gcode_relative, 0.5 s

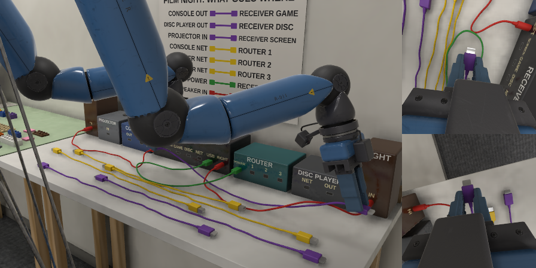R 441 -518 92, -1 -34 -94, -100 5 -1, 19. L 462 21 92, -3 34 -94, 99 10 0, 19. Base. Camera -264 -700 426, 75 59 -29, 62 -79 0

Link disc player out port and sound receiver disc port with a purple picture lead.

T1 G91 G1 X0.2 Y0.0 Z1.3 A0.0 B0.0 C0.0 S0.0
T2 G91 G1 X0.1 Y-0.7 Z1.7 A0.0 B0.0 C0.0 S0.0
